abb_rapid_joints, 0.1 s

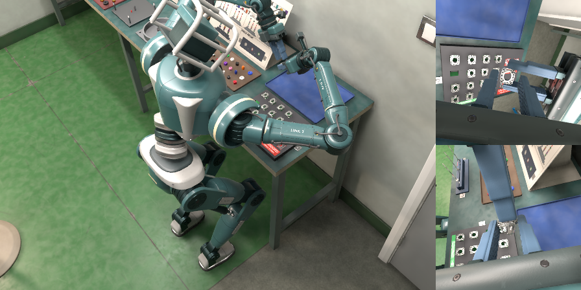R joints 85 54 -68 116 -61 65 -30, 399 -71 204, 0 75 -66, 100 0 0, 28. L joints 111 28 -90 103 -60 62 -107, 404 -45 227, -1 -57 -82, -1 -82 57, 30. Torso joints 265. Base. Camera -522 -972 1343, 34 52 -78, 79 -61 -7
T_ROB_R: MoveAbsJ [85.2,54.1,-68.2,115.5,-61.4,64.6,-30.1], vmax, fine, tool0;
T_ROB_R: g_MoveTo 28.3;
T_ROB_L: MoveAbsJ [111.4,28.2,-90.3,102.9,-59.8,61.6,-107.3], vmax, fine, tool0;
T_ROB_L: g_MoveTo 30.4;
Set_torso [265.3];
Set_base [0.0,0.0,0.0];

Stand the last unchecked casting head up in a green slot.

T_ROB_R: MoveAbsJ [85.2,54.0,-68.2,115.5,-61.5,64.6,-30.0], vmax, fine, tool0;
T_ROB_R: g_MoveTo 23.3;
T_ROB_L: MoveAbsJ [110.4,26.7,-91.3,103.5,-61.6,59.6,-105.9], vmax, fine, tool0;
Set_base [-0.2,-0.2,0.0];
